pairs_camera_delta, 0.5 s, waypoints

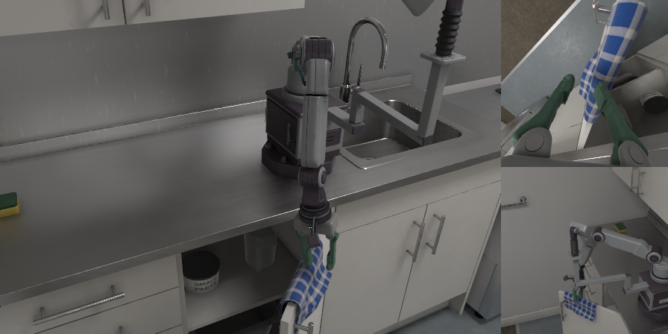R 156 211 1026, 14 89 44, -90 -8 43, 34. Camera 1616, 1 -86 -51

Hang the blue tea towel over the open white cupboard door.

position x=+1 y=-25 z=-15 rotation rx=+0.0 ry=-0.1 rz=+0.0 grip=+22
